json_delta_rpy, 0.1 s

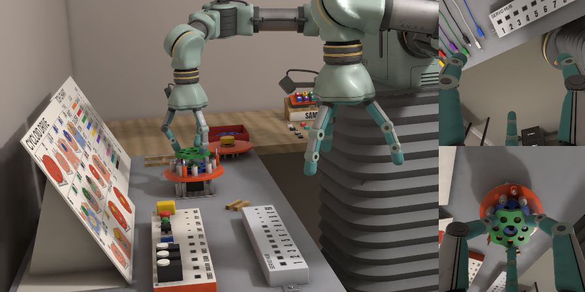R 535 -73 113, 0 -1 -100, -99 15 0, 61, tips 0 -32 147, 27 15 147, -45 26 147. L 378 509 208, 0 0 -100, 0 -100 0, 142, tips 0 82 147, 71 -41 147, -71 -41 147. Base. Camera 780 1525 494, -19 -95 -23, -98 21 -6

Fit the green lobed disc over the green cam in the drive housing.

{"right": {"grip": 0.33}}
